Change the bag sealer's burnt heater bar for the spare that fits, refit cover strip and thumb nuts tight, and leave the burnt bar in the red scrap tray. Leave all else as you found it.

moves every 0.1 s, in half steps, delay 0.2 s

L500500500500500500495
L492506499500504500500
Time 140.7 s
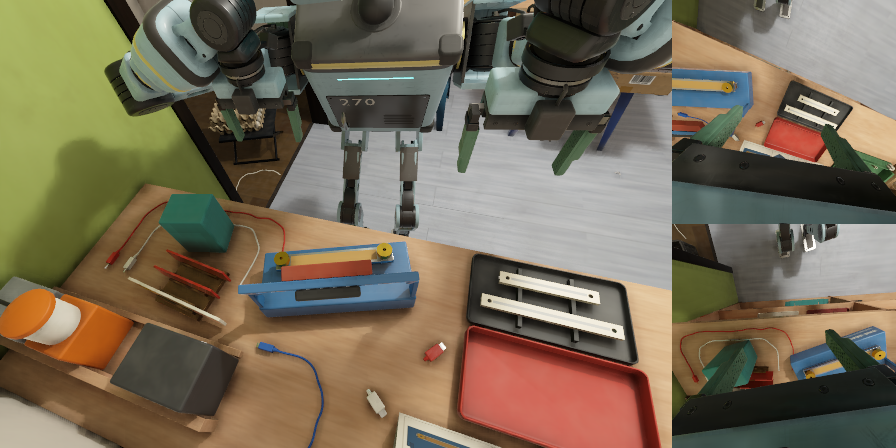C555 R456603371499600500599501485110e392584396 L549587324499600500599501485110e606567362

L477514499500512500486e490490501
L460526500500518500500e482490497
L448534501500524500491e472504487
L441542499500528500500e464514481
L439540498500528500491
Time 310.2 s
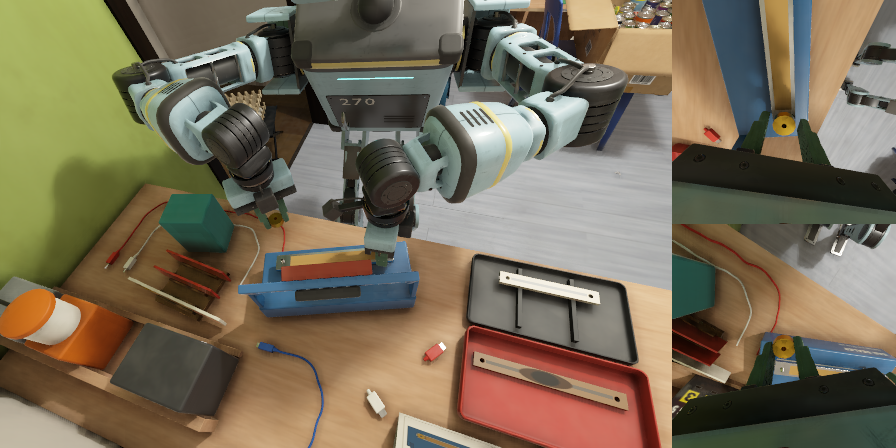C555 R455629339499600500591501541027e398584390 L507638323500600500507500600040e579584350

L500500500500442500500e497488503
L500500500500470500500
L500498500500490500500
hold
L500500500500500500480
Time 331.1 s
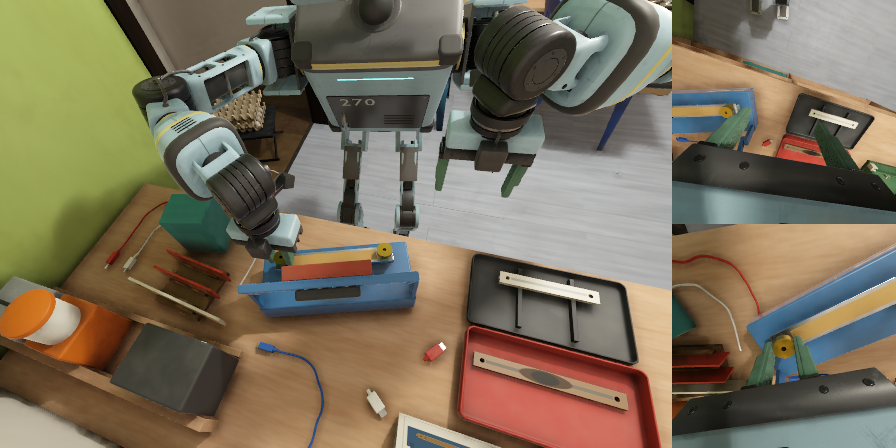C555 R458636321499600500593501464027e409587380 L543606332500600500597500477090e610573361

R503500500500578500500
R503500500500578500500
R503500500500580500500e503490500
R503500500500580500500
R503500500500580500500
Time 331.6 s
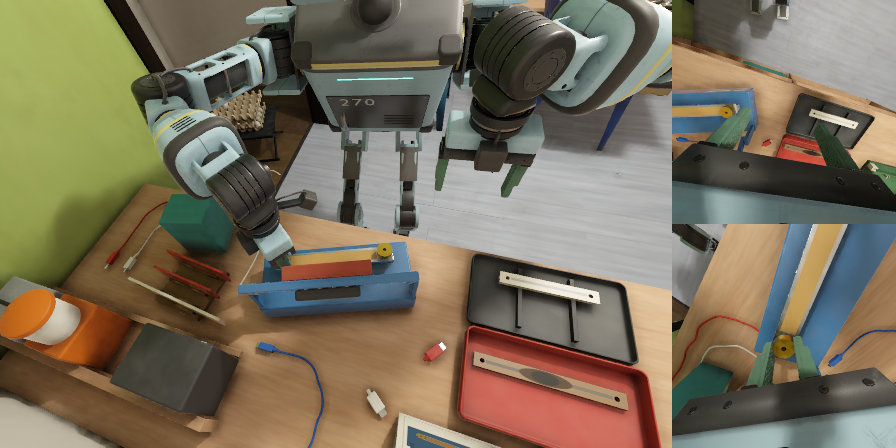C555 R457636321499600501543501410027e409585381 L543606332500600500597500477090e610573361

R504500499500580500500
R504500499500580500500e503488503
R503500500500580500500
R503500500500580500500
R502500499500578500500
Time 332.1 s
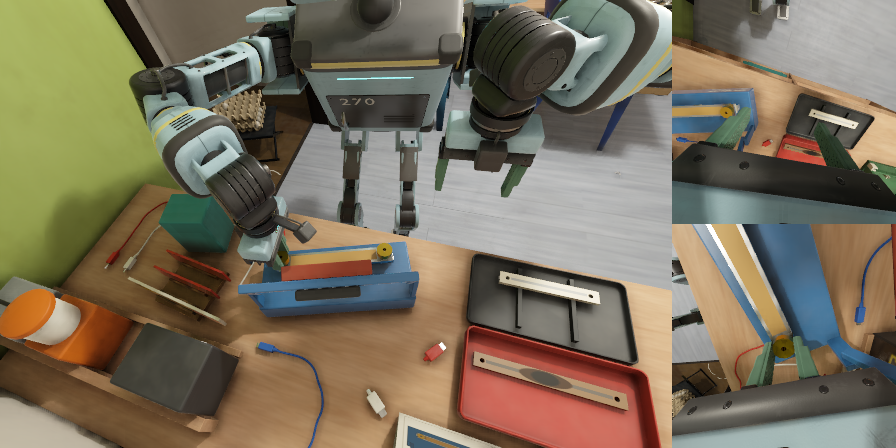C555 R457636321500600501461501408027e410582381 L543606332500600500597500477090e610573361

R503500497500578500500
R503500497500580500500
R503500497500580500500e504488502
R502500499500580500500
R502500499500580500500
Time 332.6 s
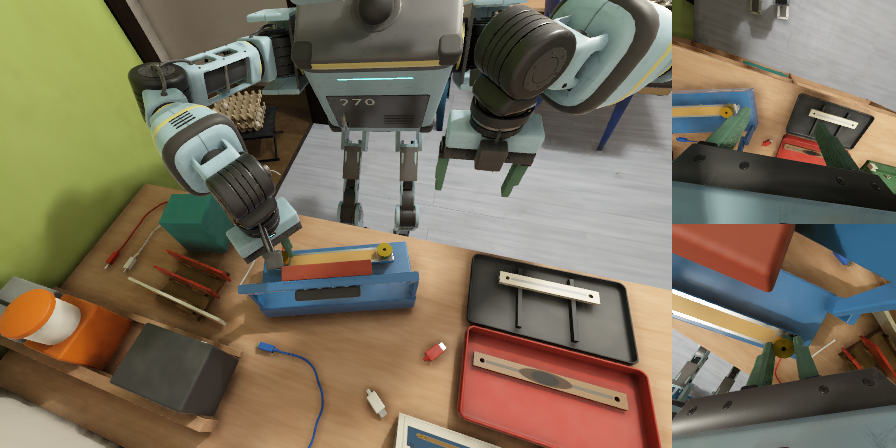C555 R457636321501600501411501453027e410580382 L543606332500600500597500477090e610573361

R502500499500580500500
R502500496500580500500e505484503
R502500496500580500500
R502500496500580500500
R502500496500580500500
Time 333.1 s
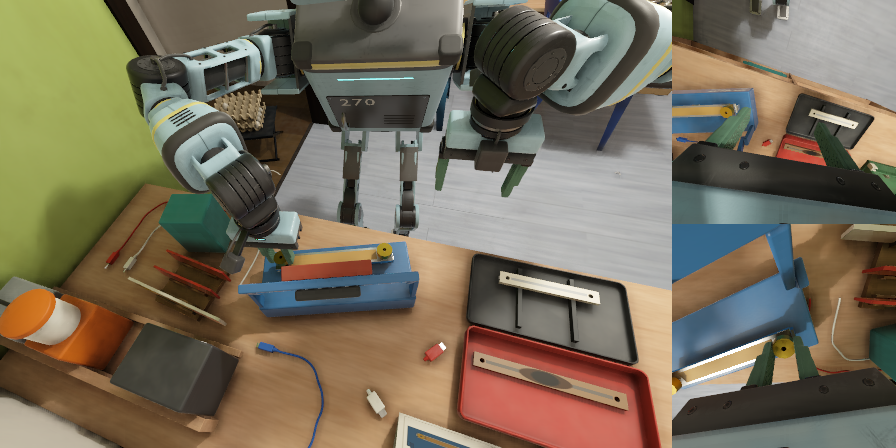C555 R458636321501600500404501528027e411577382 L543606332500600500597500477090e610573361

R502500496500580500500
R500500497500580500500
R500500497500580500500
R500500497500580500500
R500502497500580500500e508486501
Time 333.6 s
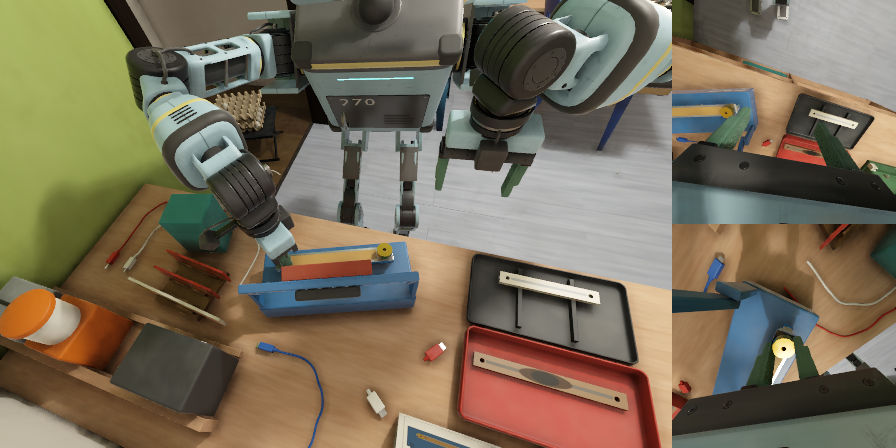C555 R458636321501600499456501590027e412575383 L543606332500600500597500477090e610573361

R500502497500580500500
R500500497500576500500
R500500497500562500500
R500500497500546500500
R499500498500526500500
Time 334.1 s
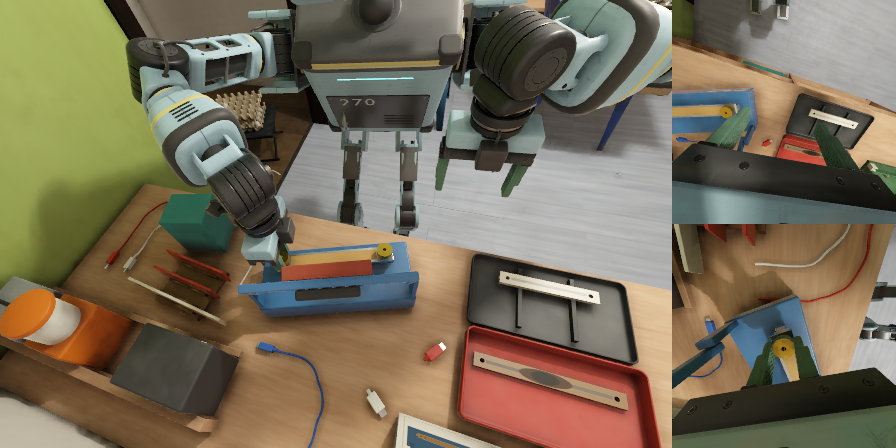C555 R458636321500600499525501597027e413572383 L543606332500600500597500477090e610573361

hold
hold
R502500499500500500514
R502500499500500500513
hold
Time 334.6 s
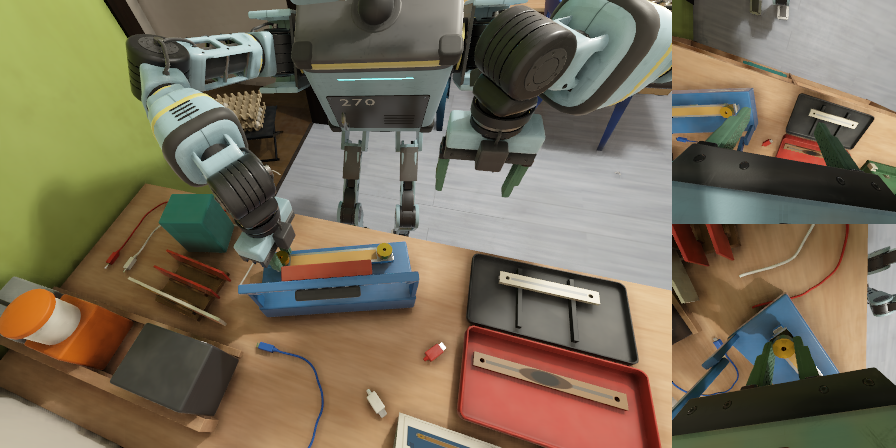C555 R458636321500600499536501593027e413571383 L543606332500600500597500477090e610573361

hold
R498500501500496500500
R498500501500478500500
R500502500500454500500
R500502500500428500500e499504498
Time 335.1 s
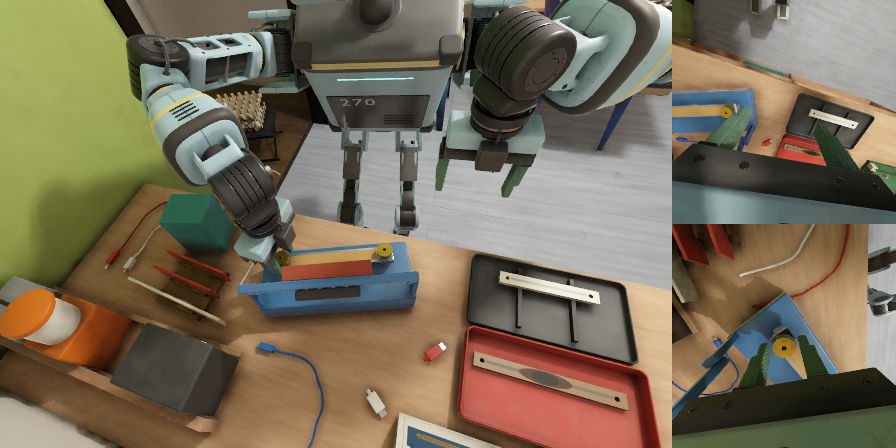C555 R458636321500600499533501594040e413572383 L543606332500600500597500477090e610573361

R500500500501408502500
R500498500500398500500
R500500500500398500500
R498500501500398500500
R500502500500396500500
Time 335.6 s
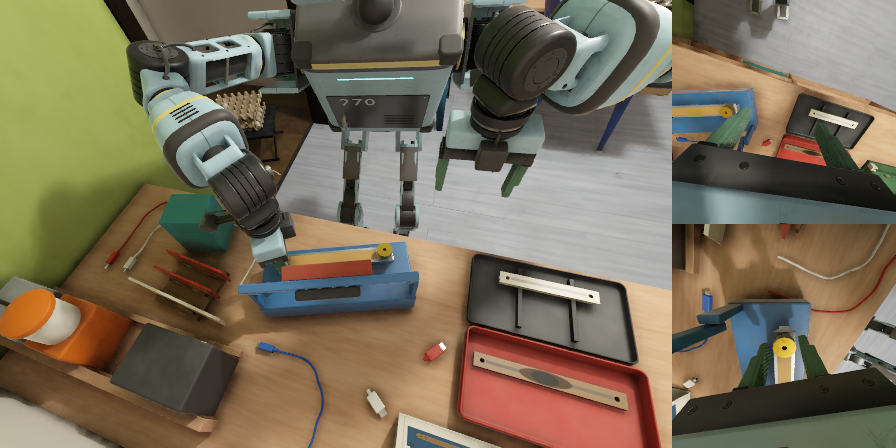C555 R458636321501600499448501586040e412575383 L543606332500600500597500477090e610573361

R500500500500396500500
R500500500500398500500e499506498
R500500500500398500500
R500500500500398500500
R500500500500398500500
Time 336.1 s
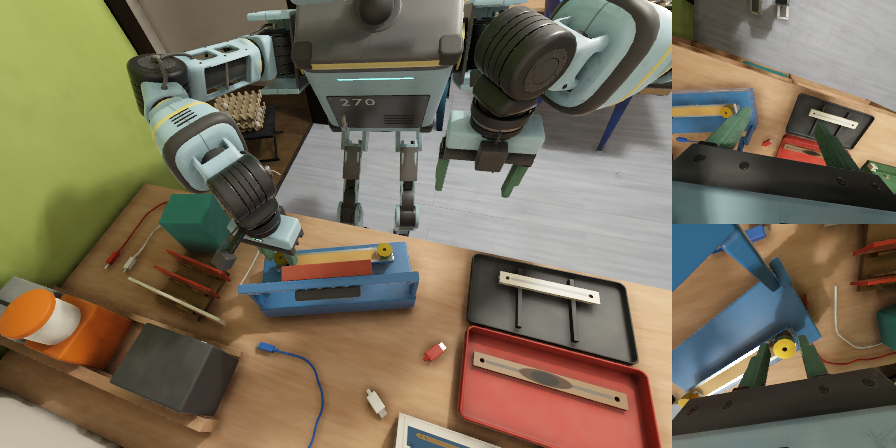C555 R458636321501600500400501504040e411578382 L543606332500600500597500477090e610573361

R500500500500396500500
R500500500500396500500
R498502501500398500500e496506501
R500500500500398500500
R500498500500398500500
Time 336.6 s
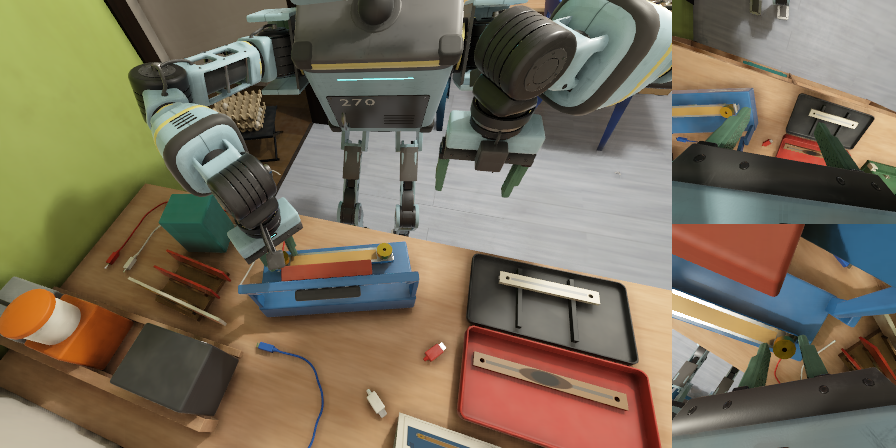C555 R458637321500600501434501425040e410582381 L543606332500600500597500477090e610573361

R502500499500398500500
R500502500500396500500
R500500500500396500500
R500498500500398500500e498502501
R500500500500398500500
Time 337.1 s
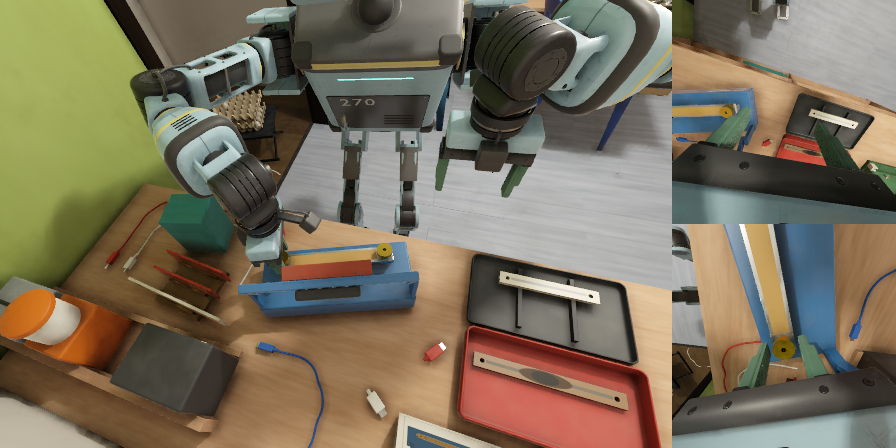C555 R458637321500600500525500403040e409585381 L543606332500600500597500477090e610573361

R500500500500398500500
R500500500500398500500
R500500500501396502500
R500500500501396502500e502502499
R500500500500402500500
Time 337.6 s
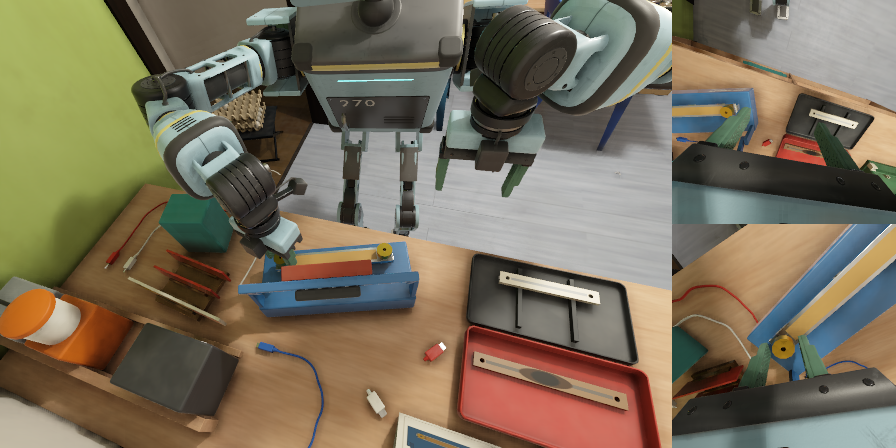C555 R458636321499600500594501467040e409587381 L543606332500600500597500477090e610574361

R500500500500420500500
R500502500500442500500
R500498500500468500500
hold
hold
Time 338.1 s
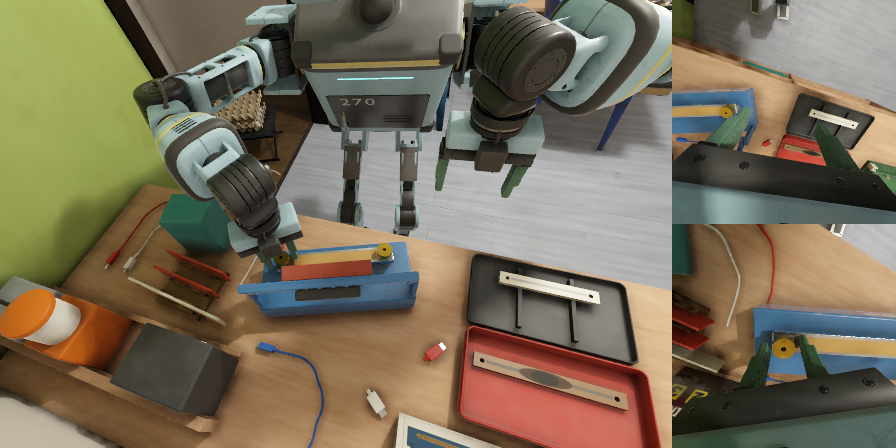C555 R458636321499600500591501540040e409588380 L543606332500600500597500477090e610573361

R500500500500500500480
hold
hold
hold
R502500499500504500500
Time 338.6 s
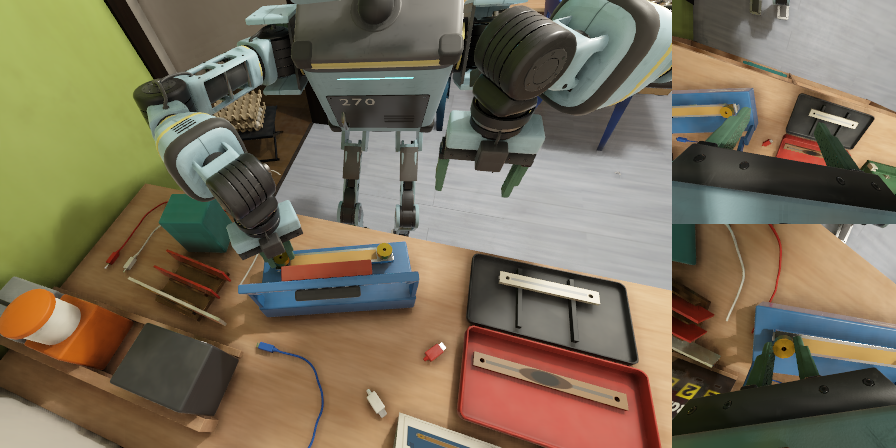C555 R458636321499600500591501541027e409588380 L543606332500600500597500477090e610573361

R502500499500522500500
R502500499500546500490
R502500499500572500500
R502500499500592500500e503490500
R500500500500602500500
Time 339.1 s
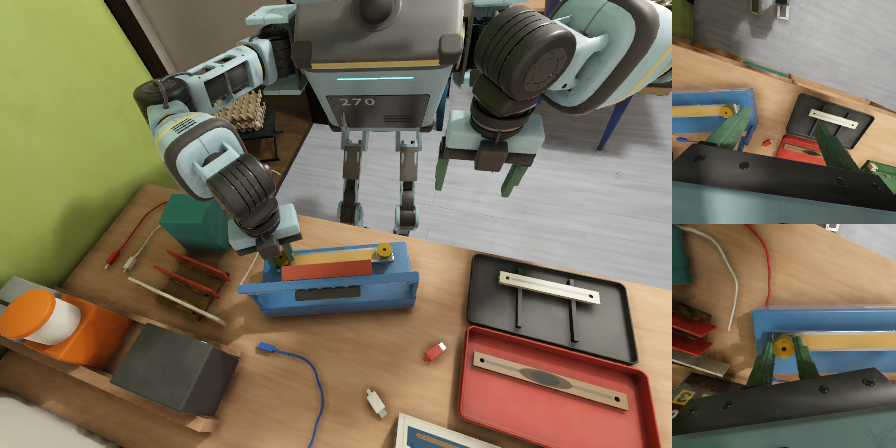C555 R458636321499600500600501509027e409588380 L543606332500600500597500477090e610573361

R500500500500604500500
R500500500500602500500
R502500499500602500500e503486503
R502502499500604500500
R502502499500604500500
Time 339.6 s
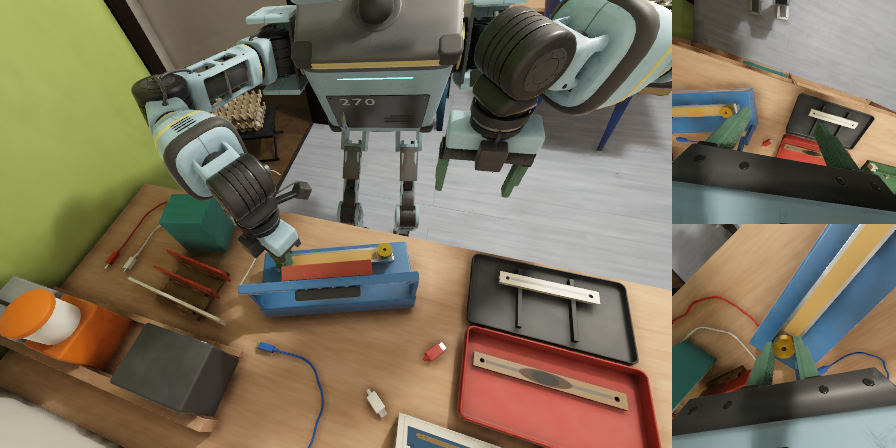C555 R458636321499600501563501423027e409585381 L543606332500600500597500477090e610574361

R502500499500602500500
R502500499500602500500
R502500499500602500500
R502502499500604500500e501484504
R502502499500604500500
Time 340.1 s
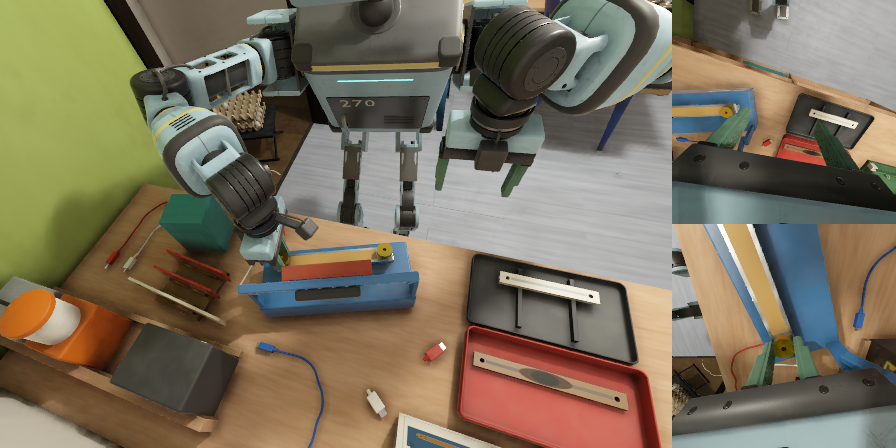C555 R458636321500600501471501404027e410583381 L543606332500600500597500477090e610574361

R502502499500602500500
R502502499500602500500
R502502499500602500500
R502502499500604500500
R502502499500604500500e504482505
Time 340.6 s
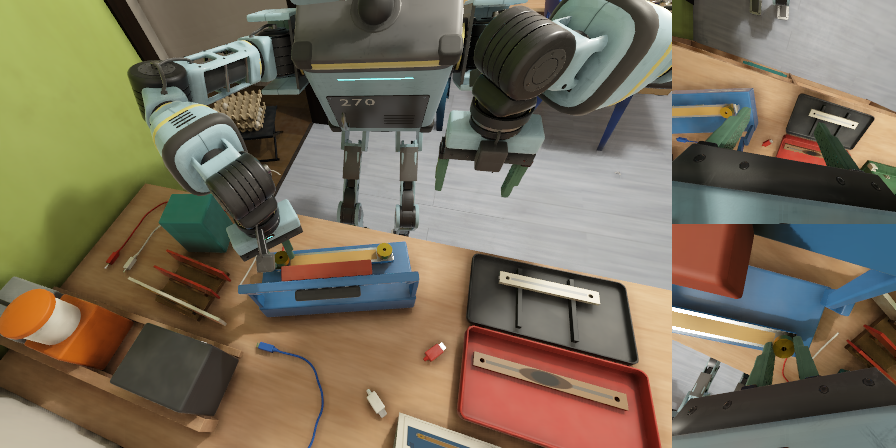C555 R457636321501600500404501471027e410580382 L543606332500600500597500477090e610573361

R502502499500602500500
R502502499500602500500
R502502499500604500500
R502502499500604500500
R502502499500602500500
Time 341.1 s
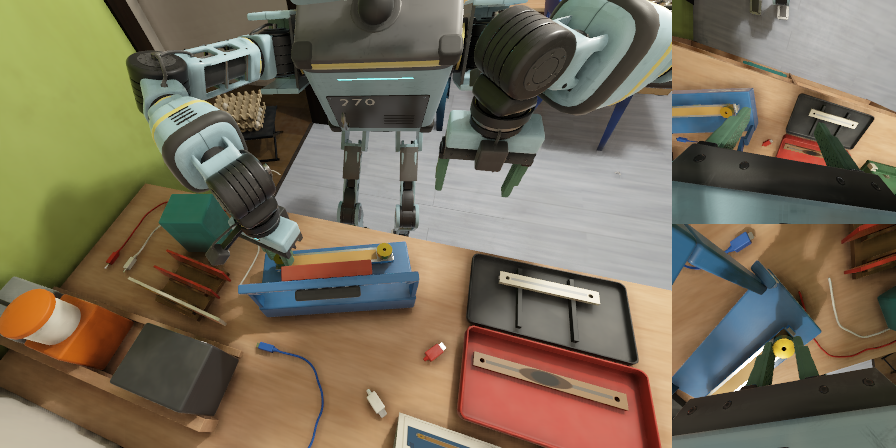C555 R457636321501600499430501571027e411576382 L543606332500600500597500477090e610573361

R502502499500602500500e510480502
R502502499500602500500
R502502499500600500500
R502502499500582500500
R502502499500558500500
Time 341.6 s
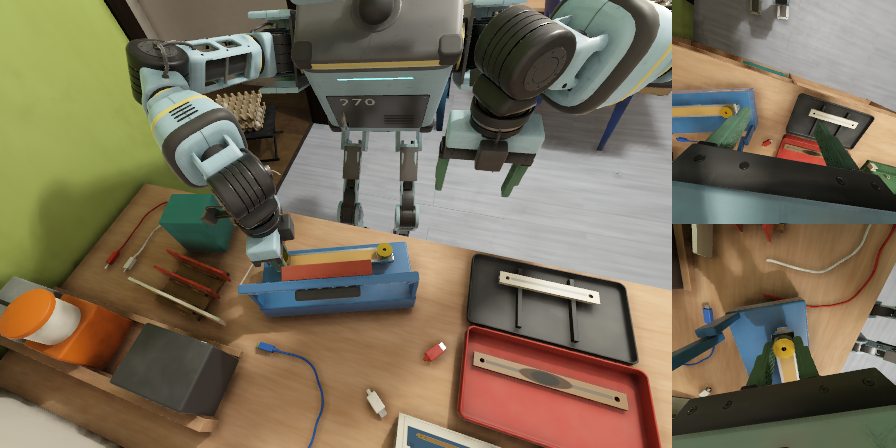C555 R458636321500600499517501599027e413572383 L543606332500600500597500477090e610573361

R502502499500530500500
R502502499500510500500
hold
hold
R502502499500498500514
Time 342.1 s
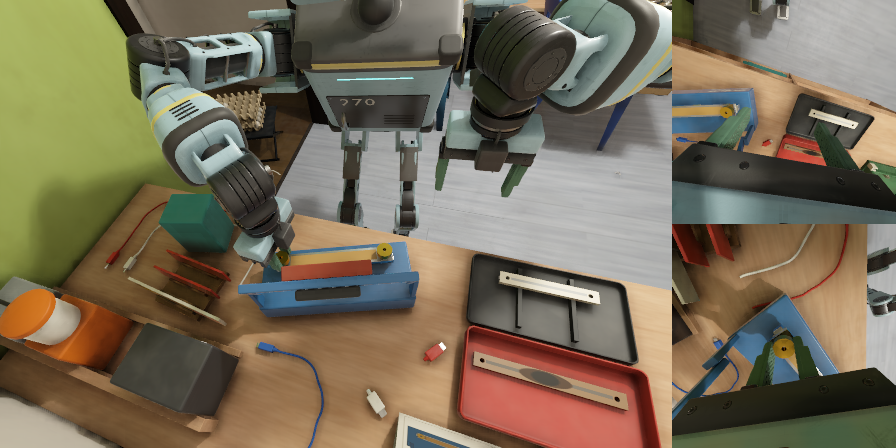C555 R458636321500600499536501593027e414571383 L543606332500600500597500477090e610573361

R502502499500498500513
hold
hold
R500498500500496500500
R500500500500478500500
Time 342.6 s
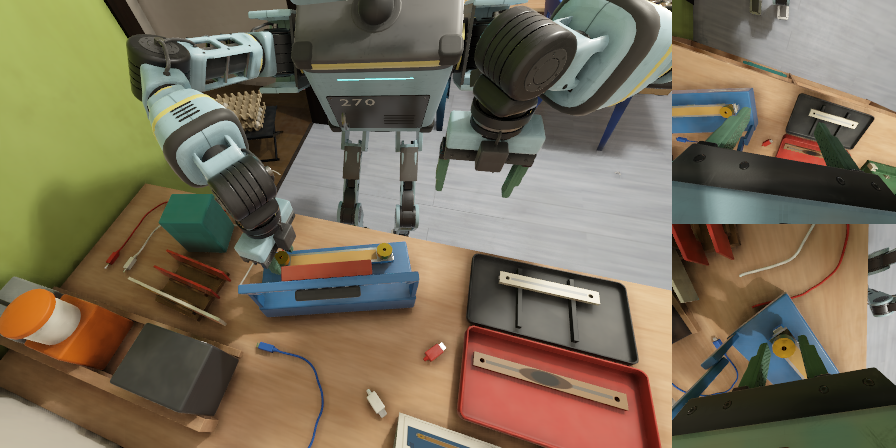C555 R458637321500600499535501593040e414571383 L543606332500600500597500477090e610573361

R500500500500456500500
R500500500500428500500
R498500501500408500500
R498502501500400500500
R500500500500398500500e496510498
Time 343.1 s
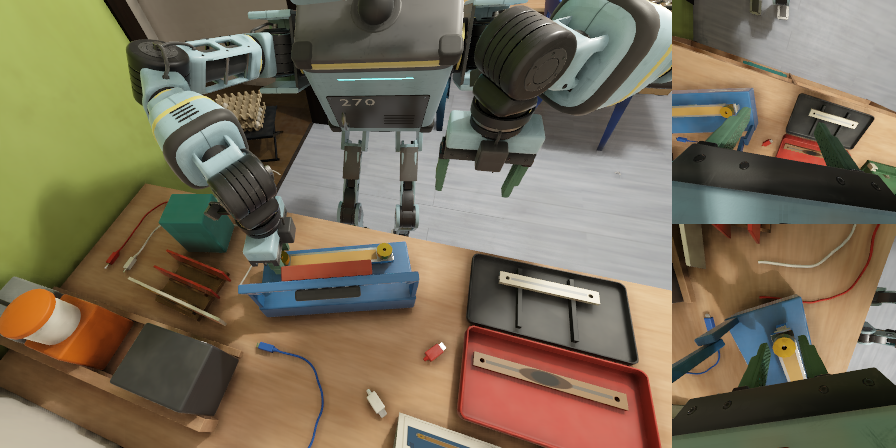C555 R458637321500600499475501597040e412574383 L543606332500600500597500477090e610573361

R500502500500396500500
R500500500500396500500
R499500498500398500500
R499500498500398500500
R500500500500398500500e496508501
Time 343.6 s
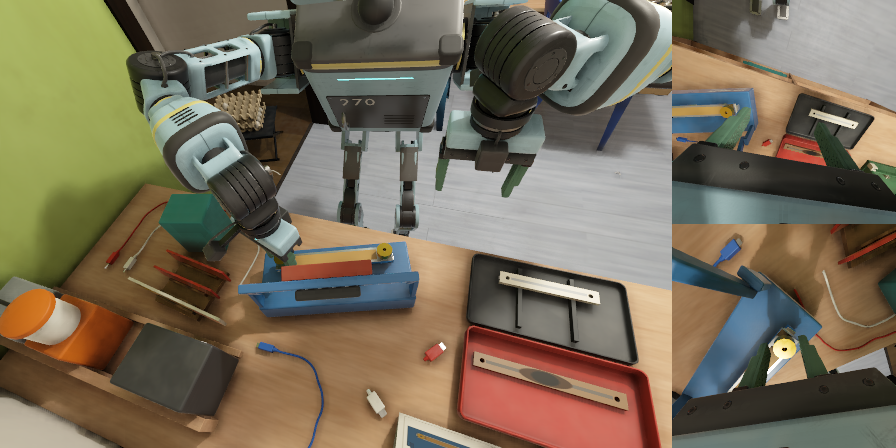C555 R458637321501600500406501533040e411578382 L543606332500600500597500477090e610573361

R500500500500396500500
R500498500500396500500
R500500500500398500500
R500500500500398500500
R500502500500398500500e499506498
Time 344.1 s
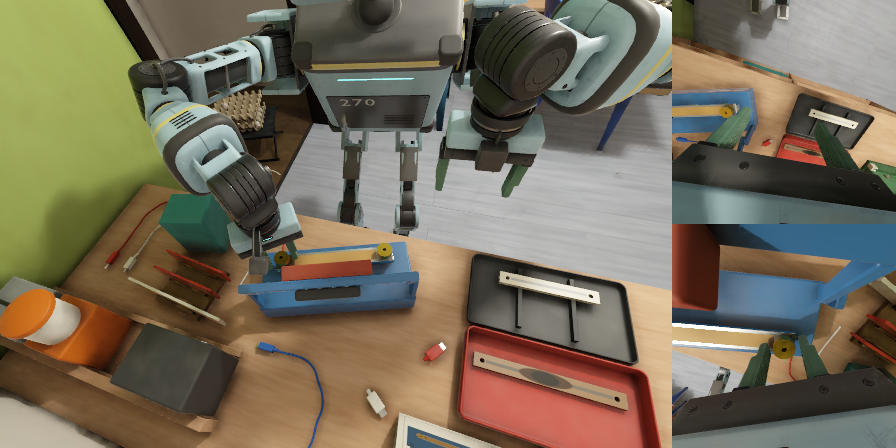C555 R458636321501600500415501448040e410581381 L543606332500600500597500477090e610573361

R500500500500398500500
R501500502500396500500
R500502500500396500500
R499502498500398500500
R500500500500398500500e498502501
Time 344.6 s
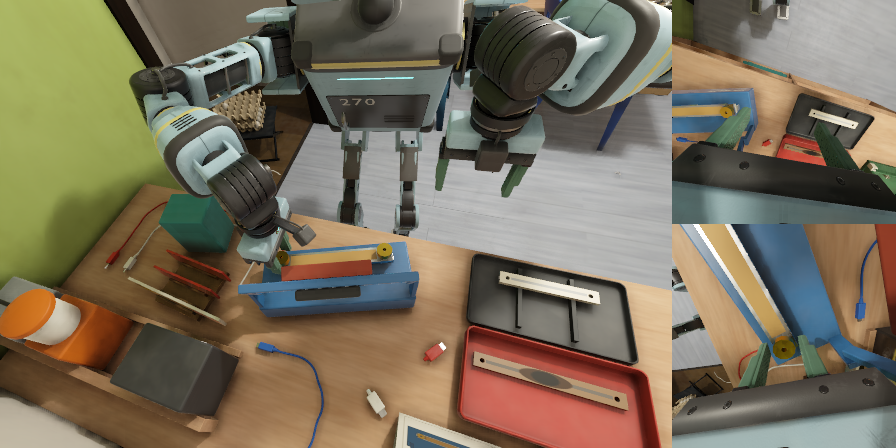C555 R458637321500600501506501400040e409584381 L543606332500600500597500477090e610573361

R501500502500398500500
R501498502500396500500
R500498500500396500500
R500500500500398500500
R502500499500398500500
